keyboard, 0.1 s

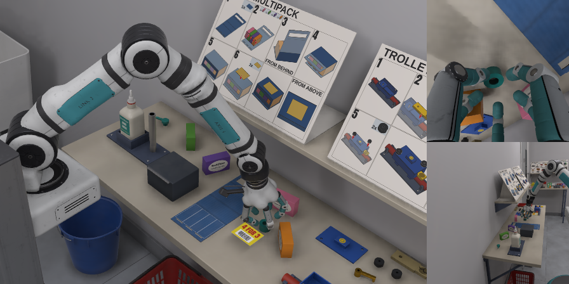R 192 1191 1264, 23 96 14, 81 -28 51, 50, tips 0 -33 146, 31 -10 147, 20 27 146, -19 27 147, -31 -10 146. Base. Camera 1238, 2 59 80, 100 -4 0

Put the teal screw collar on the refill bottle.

> f2 s1
